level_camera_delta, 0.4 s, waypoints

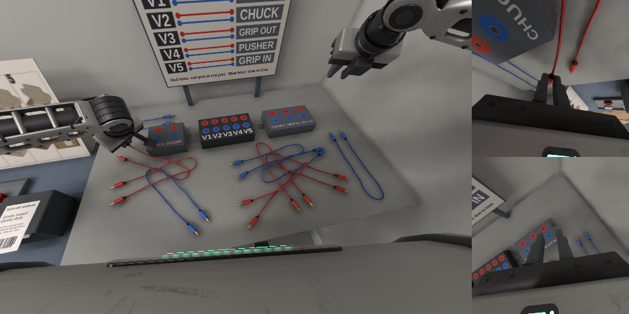R 274 232 417, 12 82 56, 98 0 -20, 24. L -364 409 321, -47 84 28, -51 0 -86, 11. Base. Head -3 57. Camera 460, 0 84 54, 100 0 0

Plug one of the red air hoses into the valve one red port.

R500500500 L519456504494552495489 B500500500 E500499
